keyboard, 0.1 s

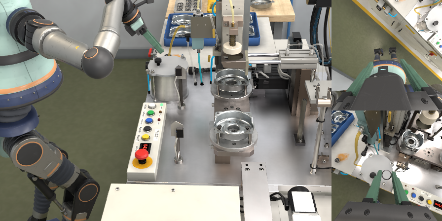R -63 711 1454, 54 83 12, 22 -1 -98, 28. L -370 545 1667, 0 100 0, 64 0 -77, 80. Camera 926, -3 55 83, 100 5 0

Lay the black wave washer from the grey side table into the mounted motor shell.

R> d7 r1 s24 e2 x5
